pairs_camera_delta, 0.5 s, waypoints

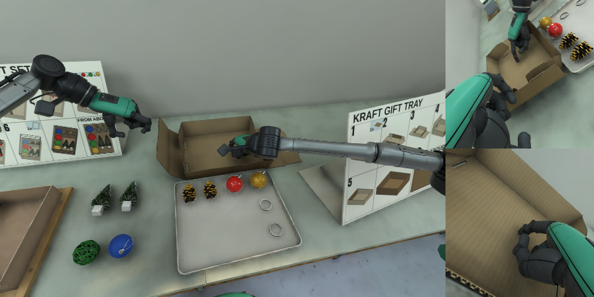R 56 41 630, -6 66 75, -23 -74 64, 0, tips 32 78 94, 29 110 121, 5 41 64, -10 38 59, -22 38 54. L -257 -37 530, 7 68 73, -98 20 -9, 28, tips 16 -17 106, 16 -76 108, 6 -43 74, -10 -40 66, -22 -39 59. Base. Head -14 38. Camera 484, 3 -70 -71

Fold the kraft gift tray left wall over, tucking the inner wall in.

R: position x=+1 y=+12 z=+7 rotation rx=-3.0 ry=+0.9 rz=-1.3 thumb thumb_x=+0 thumb_y=+0 thumb_z=+0 index index_x=+1 index_y=-12 index_z=+4 middle middle_x=+0 middle_y=+0 middle_z=+0 ring ring_x=+0 ring_y=-1 ring_z=+1 little little_x=+0 little_y=+0 little_z=+0 | L: position x=+0 y=+0 z=+3 rotation rx=-0.3 ry=+0.0 rz=+0.0 grip=+32 thumb thumb_x=+1 thumb_y=+19 thumb_z=+16 index index_x=+2 index_y=-22 index_z=+17 middle middle_x=-2 middle_y=-26 middle_z=+41 ring ring_x=-2 ring_y=-14 ring_z=+38 little little_x=+1 little_y=-3 little_z=+26 | base forward=+0 left=+0 turn_left=+0.0
